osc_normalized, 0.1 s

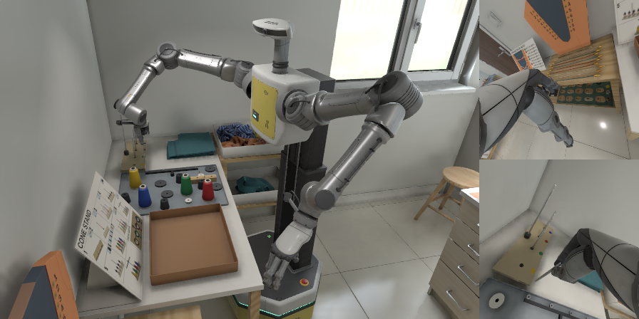R 576 -431 178, -4 -8 -100, -30 -95 8, 0, tips 17 40 134, 18 58 136, 7 48 68, -11 47 60. L 378 619 213, 0 0 -100, -92 -40 0, 104, tips 9 10 133, 25 -112 135, 6 -113 135, -11 -113 131. Base. Camera 784 1188 948, -37 -79 -49, -91 42 2

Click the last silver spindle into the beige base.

[0.099, -0.081, -0.004, 0.000, 0.000, 0.000, 1.00, 0.000, 0.000, 0.000, 0.000, 0.000, 0.000, 0.000, 0.000, 0.000, 0.000, 0.000, 0.000, 0.001, -0.002, 0.001, 0.000, 0.000, 0.000, -1.00, 0.000, 0.000, 0.000, 0.000, 0.000, 0.000, 0.000, 0.000, 0.000, 0.000, 0.000, 0.000, 0.000, 0.000, 0.000]
